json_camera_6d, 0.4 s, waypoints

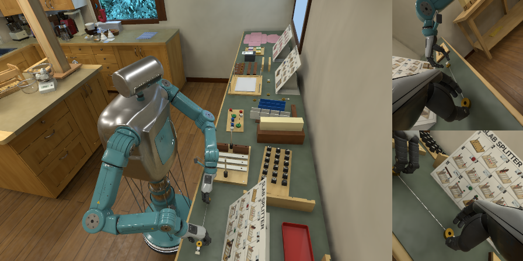R 10 482 986, 9 77 63, 99 -2 -11, 35, tips 15 22 125, 21 72 126, 4 72 125. L 57 337 1158, 10 77 63, 21 -64 74, 35, tips 15 -22 124, 21 -72 125, 4 -72 125. Base. Camera 1893, -9 -77 -63
{"right": {"position": [0.010, 0.482, 0.986], "rotation": [0.076, -0.640, 0.764, 0.993, -0.018, -0.114], "gripper": 0.035, "thumb": [0.015, 0.022, 0.125], "index": [0.021, 0.072, 0.126], "middle": [0.004, 0.072, 0.125]}, "left": {"position": [0.057, 0.337, 1.158], "rotation": [-0.974, -0.059, 0.220, 0.207, -0.636, 0.744], "gripper": 0.035, "thumb": [0.015, -0.022, 0.124], "index": [0.021, -0.072, 0.125], "middle": [0.004, -0.072, 0.125]}, "base": [0.000, 0.000, 0.000]}

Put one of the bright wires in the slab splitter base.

{"right": {"position": [0.013, 0.499, 1.002], "rotation": [0.076, -0.641, 0.764, 0.993, -0.018, -0.114], "gripper": 0.035, "thumb": [0.016, 0.022, 0.125], "index": [0.021, 0.072, 0.126], "middle": [0.004, 0.072, 0.125]}, "left": {"position": [0.058, 0.356, 1.169], "rotation": [-0.974, -0.060, 0.220, 0.207, -0.636, 0.744], "gripper": 0.035, "thumb": [0.015, -0.022, 0.124], "index": [0.021, -0.072, 0.125], "middle": [0.004, -0.072, 0.125]}, "base": [0.000, 0.000, 0.000]}
